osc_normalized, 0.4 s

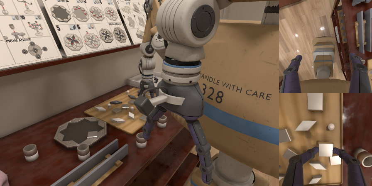R -97 -518 813, -1 0 -100, -10 99 0, 36, tips 0 -26 146, 0 27 146. L 283 -32 1032, 0 0 -100, 0 -100 0, 126, tips 0 75 146, 0 -74 147. Base. Camera 513 140 1276, -59 -70 -40, -77 64 1

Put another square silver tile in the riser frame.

[0.407, -0.100, 0.118, -0.003, -0.005, 0.063, 0.66, 0.000, 0.000, 0.000, 0.000, 0.000, 0.000, 0.003, 0.000, -0.001, 0.000, 0.000, 0.000, -1.00, 0.000, 0.000, 0.000, 0.000, 0.000, 0.000, 0.000, 0.000, 0.000]
